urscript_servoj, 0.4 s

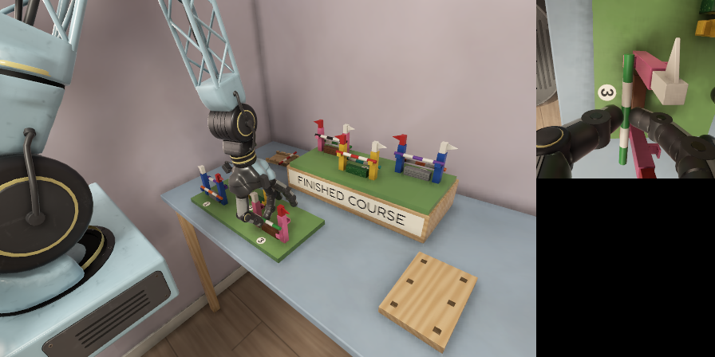R joints -15 28 -7 143 0 4 9, 472 40 89, 11 -5 -99, 99 0 11, 4, tips 0 -14 175, 30 95 176, 0 13 178, -30 94 176. Torso joints 499. Base. Camera 114 -432 544, 56 66 -50, 71 -69 -12
servoj([-0.2557, 0.4826, -0.1294, 2.4997, -0.0050, 0.0633, 0.1517])
rq_move(248)
set_thumb([0.000, -0.014, 0.175])
set_index([0.030, 0.095, 0.176])
set_middle([0.000, 0.013, 0.178])
set_ring([-0.030, 0.094, 0.176])
set_torso([0.499])
set_base([0.000, 0.000, 0.0000])

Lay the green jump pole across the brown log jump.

servoj([-0.2434, 0.5212, -0.1198, 2.4880, -0.0033, 0.0307, 0.1519])
rq_move(255)
set_thumb([0.000, -0.005, 0.171])
set_middle([0.000, -0.002, 0.172])
set_base([0.000, 0.000, -0.0002])
